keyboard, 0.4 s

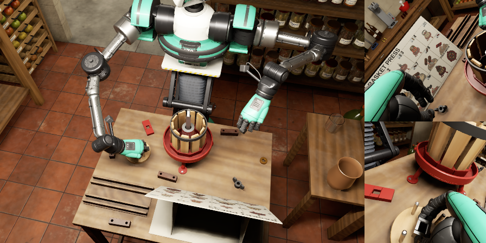R -192 1106 661, -2 95 31, 100 0 8, 25, tips 15 26 124, 24 66 126, 7 66 125, -10 41 58, -21 41 53. L 227 872 617, 0 100 0, 60 0 80, 9, tips 15 -35 124, 24 -58 126, 7 -58 125, -10 -40 66, -21 -39 60. Base. Camera 1146, 0 81 59, 100 0 0

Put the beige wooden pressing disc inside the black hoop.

R> d17 r67 w1 e1 x15 thumb 0 -4 2 index 0 1 1 middle 0 1 1 ring -1 1 -1 little 0 1 -2 L> x1
